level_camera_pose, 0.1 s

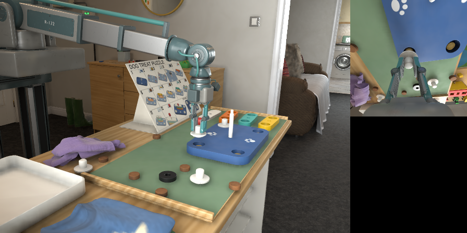R 83 296 938, 0 100 0, 81 0 -59, 20. Camera 389, 0 27 96, 100 -1 0
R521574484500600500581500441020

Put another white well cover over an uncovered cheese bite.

R521575484500600500581500441013
